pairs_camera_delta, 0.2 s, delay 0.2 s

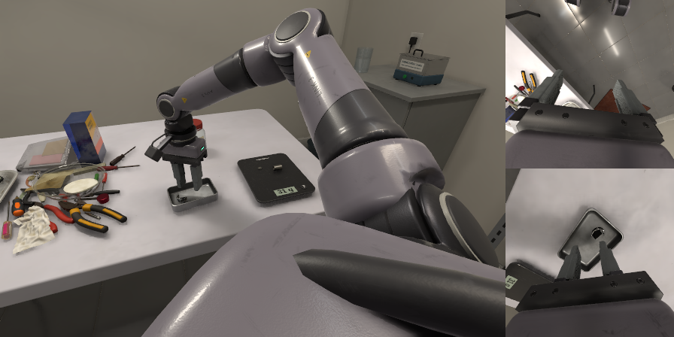R -163 37 643, 0 84 55, -96 -15 22, 36. L -306 81 137, 0 84 55, -45 49 -75, 94. Camera 434, 0 -84 -55

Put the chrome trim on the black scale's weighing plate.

R: position x=-12 y=+5 z=-1 rotation rx=+0.0 ry=+9.8 rz=+6.4 grip=-1
